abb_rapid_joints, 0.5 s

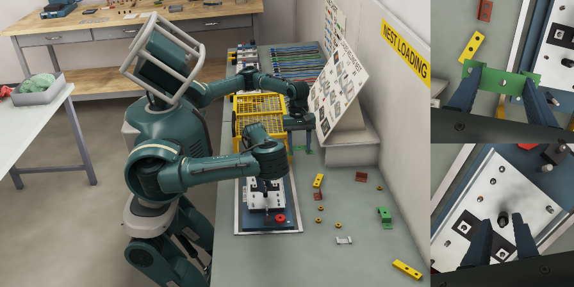R joints 99 3 -105 110 -92 80 -38, 327 39 84, 12 -8 -99, -58 -82 -1, 26. L joints 82 48 -76 106 92 -91 -30, 451 175 152, 1 -17 -98, -100 -6 0, 52. Torso joints 378. Base. Camera 381 -1114 986, -15 84 -52, 99 11 -11
T_ROB_R: MoveAbsJ [98.6,3.3,-105.1,110.1,-92.4,79.6,-38.3], vmax, fine, tool0;
T_ROB_R: g_MoveTo 26.2;
T_ROB_L: MoveAbsJ [82.2,48.2,-75.5,105.8,92.2,-91.1,-29.6], vmax, fine, tool0;
T_ROB_L: g_MoveTo 51.8;
Set_torso [377.6];
Set_base [0.0,0.0,0.0];

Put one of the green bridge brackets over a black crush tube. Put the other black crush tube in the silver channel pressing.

T_ROB_R: MoveAbsJ [103.1,11.8,-104.2,111.4,-93.1,81.2,-53.6], vmax, fine, tool0;
T_ROB_R: g_MoveTo 47.3;
T_ROB_L: MoveAbsJ [82.2,51.3,-76.5,114.2,92.7,-89.7,-24.2], vmax, fine, tool0;
T_ROB_L: g_MoveTo 41.8;
Set_base [-0.1,0.0,0.0];
